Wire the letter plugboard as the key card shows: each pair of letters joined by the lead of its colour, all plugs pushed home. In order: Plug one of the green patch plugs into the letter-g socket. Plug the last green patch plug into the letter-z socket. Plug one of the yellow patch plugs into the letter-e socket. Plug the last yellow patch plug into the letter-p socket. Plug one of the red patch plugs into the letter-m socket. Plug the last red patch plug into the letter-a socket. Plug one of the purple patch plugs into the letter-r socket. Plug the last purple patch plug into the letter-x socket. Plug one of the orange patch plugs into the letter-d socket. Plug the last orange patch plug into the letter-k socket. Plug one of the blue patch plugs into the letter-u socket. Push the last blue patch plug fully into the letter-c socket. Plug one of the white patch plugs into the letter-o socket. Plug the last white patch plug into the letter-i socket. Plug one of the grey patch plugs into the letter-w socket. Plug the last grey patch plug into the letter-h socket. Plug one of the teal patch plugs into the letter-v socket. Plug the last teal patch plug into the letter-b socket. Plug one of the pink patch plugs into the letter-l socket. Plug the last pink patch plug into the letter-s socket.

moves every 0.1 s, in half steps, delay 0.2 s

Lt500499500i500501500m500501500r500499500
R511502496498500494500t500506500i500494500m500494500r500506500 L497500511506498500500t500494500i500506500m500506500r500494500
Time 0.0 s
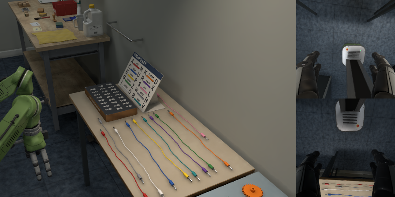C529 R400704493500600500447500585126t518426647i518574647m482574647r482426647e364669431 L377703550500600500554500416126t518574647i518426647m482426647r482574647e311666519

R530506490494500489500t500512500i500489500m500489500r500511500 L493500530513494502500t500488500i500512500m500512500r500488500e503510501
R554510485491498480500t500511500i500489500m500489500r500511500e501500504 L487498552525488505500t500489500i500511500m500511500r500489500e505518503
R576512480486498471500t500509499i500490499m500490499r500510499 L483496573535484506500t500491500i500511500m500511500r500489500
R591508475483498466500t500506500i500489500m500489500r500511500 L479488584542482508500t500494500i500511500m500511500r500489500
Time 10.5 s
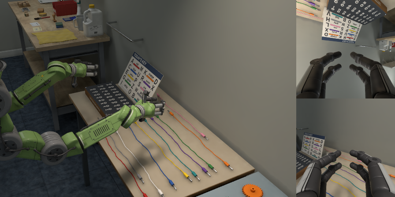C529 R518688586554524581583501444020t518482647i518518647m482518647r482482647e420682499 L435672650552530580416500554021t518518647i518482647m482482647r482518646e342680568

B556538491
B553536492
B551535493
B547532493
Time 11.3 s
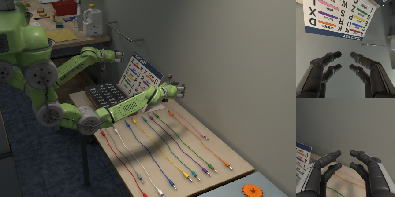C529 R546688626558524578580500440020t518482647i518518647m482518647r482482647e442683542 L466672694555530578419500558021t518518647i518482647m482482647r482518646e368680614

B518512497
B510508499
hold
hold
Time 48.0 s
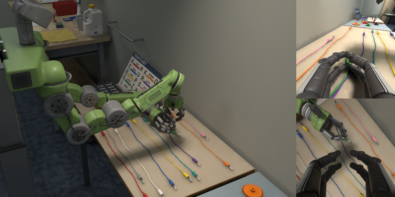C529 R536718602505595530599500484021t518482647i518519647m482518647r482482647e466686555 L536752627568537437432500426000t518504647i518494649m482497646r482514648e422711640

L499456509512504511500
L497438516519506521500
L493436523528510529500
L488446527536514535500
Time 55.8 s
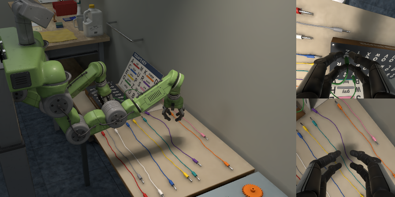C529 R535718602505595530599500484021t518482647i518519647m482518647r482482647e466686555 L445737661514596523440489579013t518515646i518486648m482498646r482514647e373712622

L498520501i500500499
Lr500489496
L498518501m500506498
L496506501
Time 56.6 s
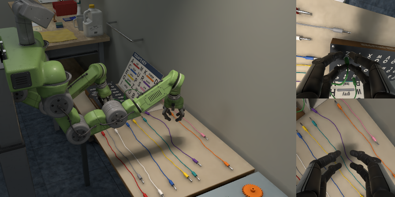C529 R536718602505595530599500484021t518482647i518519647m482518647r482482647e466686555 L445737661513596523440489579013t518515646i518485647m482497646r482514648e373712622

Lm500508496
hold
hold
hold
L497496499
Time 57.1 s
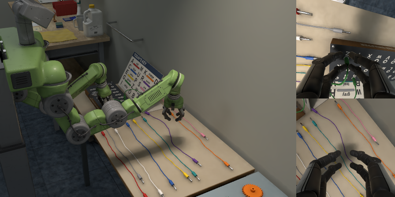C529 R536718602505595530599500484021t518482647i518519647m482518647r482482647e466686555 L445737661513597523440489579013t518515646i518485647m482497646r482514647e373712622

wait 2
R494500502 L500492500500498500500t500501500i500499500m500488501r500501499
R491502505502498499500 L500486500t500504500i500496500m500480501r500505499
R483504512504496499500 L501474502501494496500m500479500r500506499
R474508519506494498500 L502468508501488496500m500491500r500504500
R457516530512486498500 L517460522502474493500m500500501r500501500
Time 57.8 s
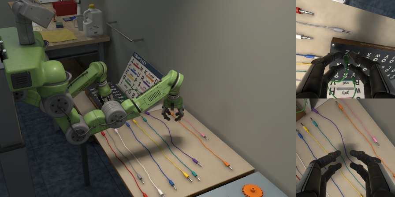C529 R534719604505595531599500485021t518482647i518519647m482518647r482482647e465687555 L445734662513596523438490578019t518518646i518483647m482481646r482518646e374710623

R444526541518478498500e482518497 L533458538505460490500m500503500e550484520
R434536548525472500500e480510498 L544462551505452490500m500503500e567488527
R428538552532470500500 L550468558504446492500e573478531
R425536553539472502500 L553472561504444492500
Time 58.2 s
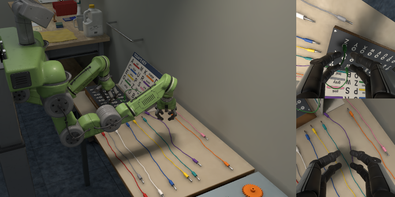C529 R523724613500590543600500500021t518482647i518519647m482518647r482482647e457692554 L452726669512595528419492559021t518519646i518482647m482481647r482519646e383706627

R425534553542474506500 L552476563502444493500
R427528553542476508500 L552476563498444494500
R423528556545480509500 L552478565494444495500
R424524558545486511500 L551478568492444496500
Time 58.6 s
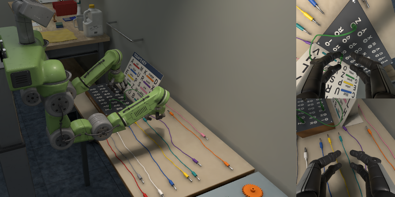C529 R507731625487574566598500519021t518482647i518519647m482518647r482482647e448703550 L463721683502595531402495520021t518519646i518482647m482482647r482519646e400696635

R426524557546492513500 L547476569488446495500
R434524550542496512500 L543474568485448492500
R446526540535500510500 L539474569482448489500
R466526524525502507500e484522495 L536472566477450486500e546438578
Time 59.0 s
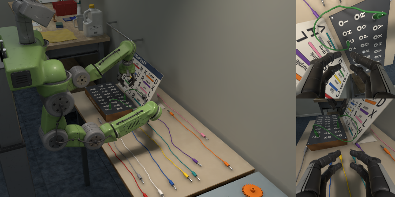C529 R491736638477549584597500526021t518482647i518519647m482518647r482482647e439712547 L474716698493598521402497480021t518519646i518482647m482482647r482519646e415680648

R482526510514502504500 L531468564474454483500e536450581
R492516502507502502500 L524466562472456479500e521456579
L517466560471458476500e506460578
L511462555469462470500e491470572
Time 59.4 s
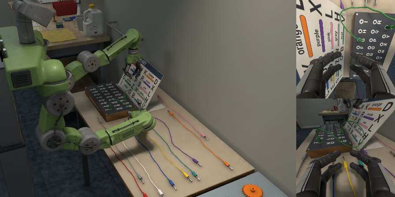C529 R487741642477538590597500525021t518482647i518519647m482518647r482482647e435716545 L481710711498600499416498447021t518519646i518482647m482482647r482519646e423667665

Re508538504 L504462551468464466500e478478568
L498458547468468464500e464484560
L490456541467470462500e458498553
L482454535468474458500
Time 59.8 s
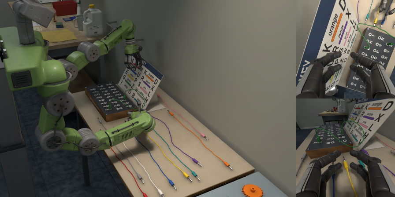C529 R487741642477537590597500525021t518482647i518519647m482518647r482482647e435716545 L483702722523595478433500426021t518519646i518482647m482482647r482519646e419660679

R499498498 L476454531469478455500
L470450524470482453500
L461448517470484453500
L452442509472486450500
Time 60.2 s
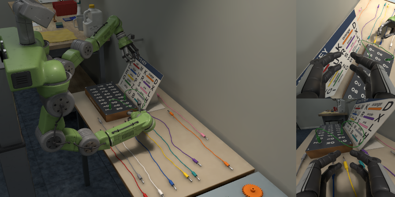C529 R487741642477537590597500525021t518482647i518519647m482518647r482482647e435717545 L480691729555576465446500416021t518519646i518482647m482482647r482519646e407662686

L447438504474490452500
L445438499478492459500
L448442494481494468500
L462456491489496478500
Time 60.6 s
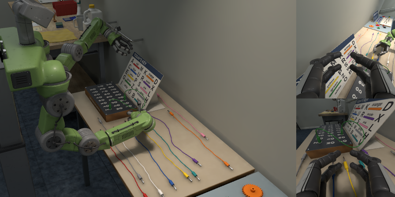C529 R487741642477537590597500525021t518482647i518519647m482518647r482482647e435717545 L470677731579546460455501411021t518519646i518482647m482482647r482519646e393667686

L474470491494498489500
L487484493
hold
hold
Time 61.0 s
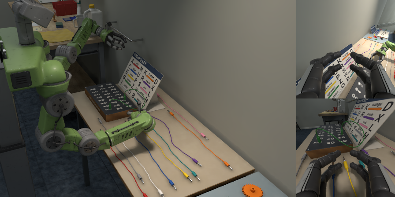C529 R487741642477537590597500525021t518482647i518519647m482518647r482482647e435717545 L464670730584536460457500410021t518519646i518482647m482482647r482519646e388668684

hold
hold
L498498494
R499498496
L498498494
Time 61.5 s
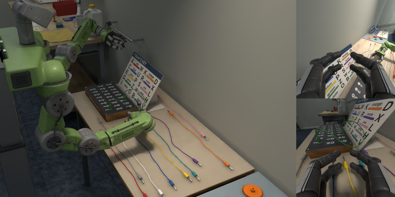C529 R487741642477537590597500525021t518482647i518519647m482518647r482482647e435717545 L464670730584536459457500410021t518519646i518482647m482482647r482519646e388668684

hold
hold
R502504499500490500500
R503510501500480500500
R504518505500474500500
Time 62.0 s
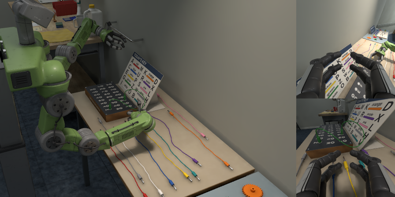C529 R487741642473537589596500529021t518482647i518519647m482518647r482482647e436717546 L463670730584536459457500410021t518519646i518482647m482482647r482519646e388668684

R504524505500472500500
R502530508500476500500
R498536507500480500500
R497532505500488500500
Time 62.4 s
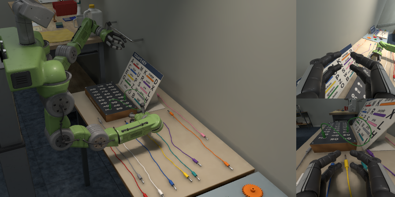C529 R487746643458537583589500545021t518482647i518519647m482518647r482482647e447714552 L464670730584536459457500410021t518519646i518482647m482482647r482519646e388668684

R496522501
R497514499499498498500
R497512499
hold
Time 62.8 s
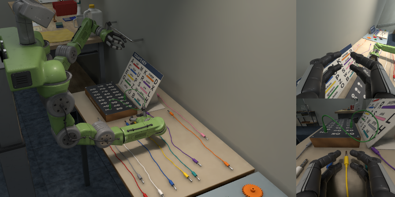C529 R486752644453537580586500551021t518482647i518519647m482518647r482482647e451714555 L464670730584536459457500410021t518519646i518482647m482482647r482519646e388668684

hold
Rt500503500i500496500m500497500r500503500
Rt500506500i500494500m500495500r500505500
Ri500494500m500495500
Rt500506500i500494500m500495500r500506500
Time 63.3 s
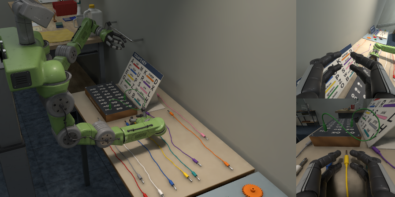C529 R487753645453537580586500551017t518483647i518517647m482517647r482482647e451714555 L464670730584536459457500410021t518519646i518482647m482482647r482519646e388668684

Rt500505500i500494500m500495500r500507500
Rt500506500i500494500m500495500r500507499
Rt500506500i500494500m500494500r500508499
Rm500494500r500508499
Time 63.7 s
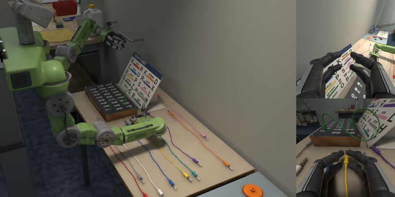C529 R486752645453537580586500551001t518492647i518509647m482511647r482485648e451714555 L463670730584536459457500410021t518519646i518482647m482482647r482519646e388668684

Rr500508499
Rt500503498i500494497m500496498r500506497
Rt500508496i500488494m500490495r500513494
Rt500513494i500481490m500483491r500520490
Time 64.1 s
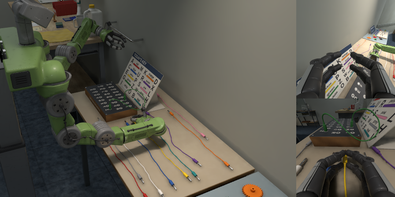C529 R486752645453537580586500551000t518494648i518507648m482508648r482487649e451714555 L464670730584536459457500410021t518519646i518482647m482482647r482519646e388668684

Rt500516492i500477487m500479488r500525488
Ri500477487r500524488
Rt500515492
R501500496
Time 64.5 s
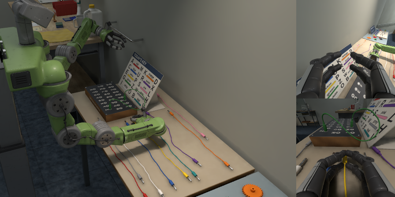C529 R486753645453537580586500551000t518496647i518506647m482506646r482489647e451714555 L463670730584536459457500410021t518519646i518482647m482482647r482519646e388668684

R499492496
R499476498497500499500
R497448503495498497500
R490426507489494493500
R481408519481488487500
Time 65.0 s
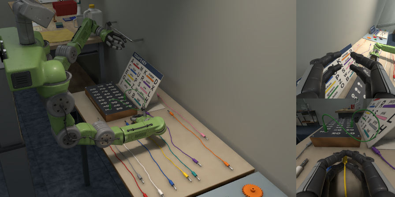C529 R487749645453539579586500551000t518496647i518506647m482506646r482489647e450712555 L464670730584536459457500410021t518519646i518482647m482482647r482519646e388668684

R472400532472482479500
R467406542467476475500
R465416547464472472500
R464430545463470468500
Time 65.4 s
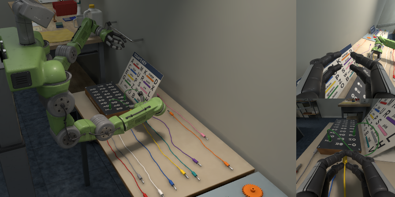C529 R482730650451556567581499559000t518496647i518506647m482506646r482489647e452700563 L464670730584536459457500410021t518519646i518482647m482482647r482519646e388668684

R462440546466470465500
R462450546470468465500
R462454546472466465500
R461460544475466462500
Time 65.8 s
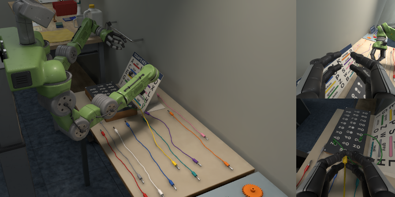C529 R475717660456582538565500576000t518496647i518506647m482506646r482489647e452681581 L464670730584536459457500410021t518519646i518482647m482482647r482519646e388668684

R461466544479466460500
R463470543482464462500
R464472545485462461500
R466476544490460461500
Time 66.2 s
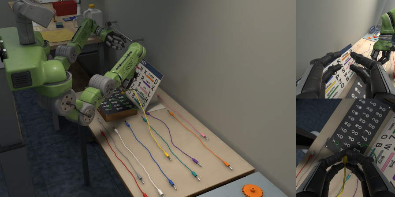C529 R467710669474596512543500590000t518496647i518506647m482506646r482489647e446667597 L464670730584536459457500410021t518519646i518482647m482482647r482519646e388668684

R467480542492458463500
R469486541497456463500
R472490543500454466500
R475492541502452468500
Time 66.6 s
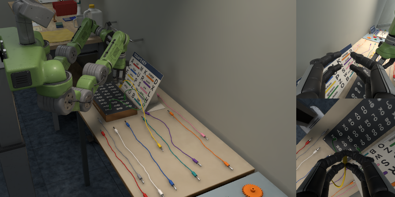C529 R461706679500600499513501599000t518496647i518506647m482506646r482489647e436662609 L464670730584536459457500410021t518519646i518482647m482482647r482519646e388668684

R480494542505452471500
R482500541507450475500
R486504542508448479500
R492510540509446482500
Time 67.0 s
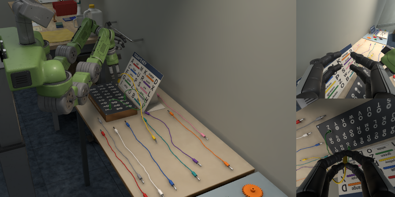C529 R457704689522597504478501598000t518496647i518506647m482506646r482490647e428665614 L464670730584536459457500410021t518519646i518482647m482482647r482519646e388668684

R496516541508444487500
R500526540508442493500
R506532538507444496500
R510546530506450498500
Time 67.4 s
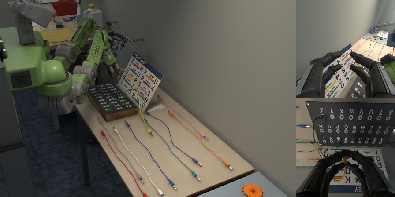C529 R455707701527594521437501578000t518496647i518506647m482506646r482490647e426670614 L464670730584536459457500410021t518519646i518482647m482482647r482519646e388668684

R509554520504460499500
R505550509504472499500
R504538501504484499500
R503520497
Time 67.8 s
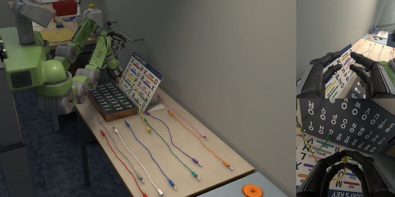C529 R456716706522593529418501558000t518496647i518506647m482506646r482490647e428674613 L464670730584536459457500410021t518519646i518482647m482482647r482519646e388668684

R501506496
hold
hold
hold
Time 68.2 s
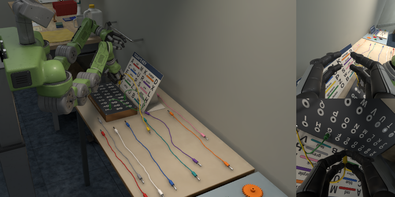C529 R457720707521593531416501554000t518496647i518506647m482506646r482490647e429677612 L464670730584536459457500410021t518519646i518482647m482482647r482519646e388668684

hold
hold
R500498494
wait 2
R498498494
hold
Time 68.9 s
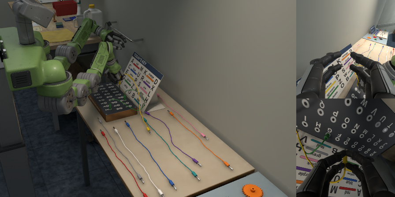C529 R457720707521593531416501554000t518496647i518506647m482506646r482490647e429677612 L464670730584536459457500410021t518519646i518482647m482482647r482519646e388668684

Rt500495499i500504500m500487494r500514494
hold
Rt500493500
Rt500493501i500504500
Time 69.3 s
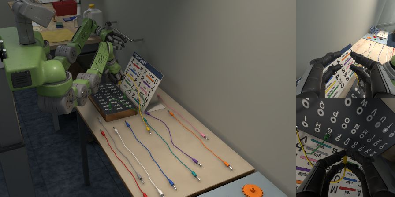C529 R457720707521593531416501554000t518492646i518508647m482506647r482490647e429677612 L464670730584536459457500410021t518519646i518482647m482482647r482519646e388668684

Ri500504500
Ri500504500m500489495r500511496
hold
hold
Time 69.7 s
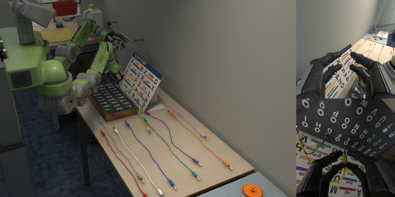C529 R457720707521593531416501554011t518485647i518512647m482506647r482489647e429677612 L464670730584536459457500410021t518519646i518482647m482482647r482519646e388668684

hold
hold
R496514493506500498500
R491530492511500494500
R491536490512500492500
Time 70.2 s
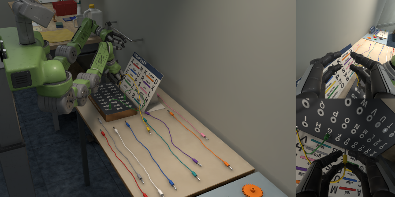C529 R457720707521593532416500554012t518485647i518514647m482506647r482489647e429680611 L464670730584536459457500410021t518519646i518482647m482482647r482519646e388668684

R491530492512500492500
R496528493
R499522496503500497500
R499518498
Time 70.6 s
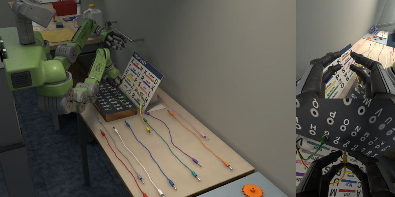C529 R455728706525589539416500554012t518485647i518514647m482506647r482489647e426692607 L464670730584536459457500410021t518519646i518482647m482482647r482519646e388668684

R497516499
R499512496
R499510496
hold
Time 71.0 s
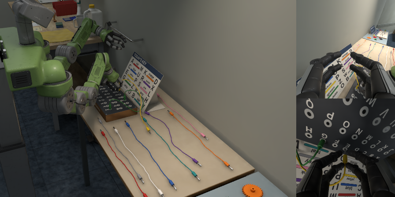C529 R455732706526588539416501554012t518485647i518514647m482506647r482489647e426693606 L464670730584536459457500410021t518519646i518482647m482482647r482519646e388668684

R499500496
hold
hold
hold
